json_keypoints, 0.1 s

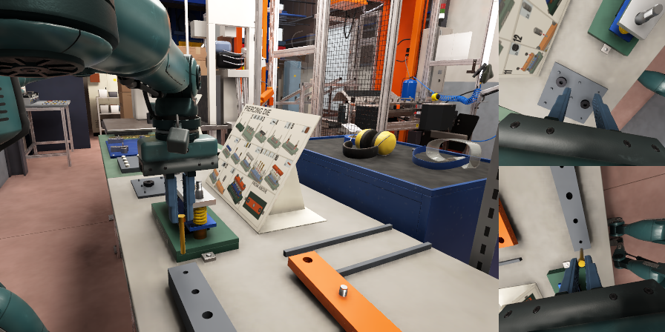R 377 -212 134, 0 0 -100, -100 1 0, 13. L 475 245 157, 0 0 -100, -97 -25 0, 40. Base. Camera 258 -681 337, 44 86 -25, 89 -45 1
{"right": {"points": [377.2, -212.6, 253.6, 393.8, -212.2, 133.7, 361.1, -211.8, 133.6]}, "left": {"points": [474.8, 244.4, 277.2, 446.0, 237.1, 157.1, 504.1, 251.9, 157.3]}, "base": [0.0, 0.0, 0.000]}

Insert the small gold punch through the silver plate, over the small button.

{"right": {"points": [374.1, -169.9, 274.6, 383.9, -169.8, 154.6, 363.9, -169.5, 154.7]}, "left": {"points": [475.0, 244.6, 277.3, 446.3, 237.3, 157.2, 504.3, 252.1, 157.4]}, "base": [0.3, 0.2, 0.000]}
